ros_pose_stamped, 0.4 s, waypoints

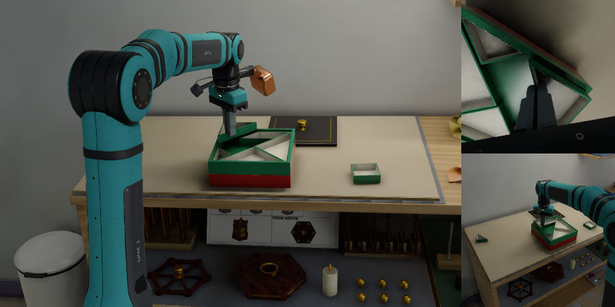R 714 72 906, 0 0 -100, 47 88 0, 2. Camera -607 -612 1556, 80 42 -43, 43 -90 -6
pose: {position: {x: 0.7144, y: 0.0719, z: 0.9060}, orientation: {x: 0.242, y: 0.970, z: -0.001, w: 0.002}}
gripper: {position: 0.0018}

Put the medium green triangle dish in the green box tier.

pose: {position: {x: 0.7139, y: 0.0716, z: 0.9005}, orientation: {x: 0.243, y: 0.970, z: -0.001, w: 0.002}}
gripper: {position: 0.0000}
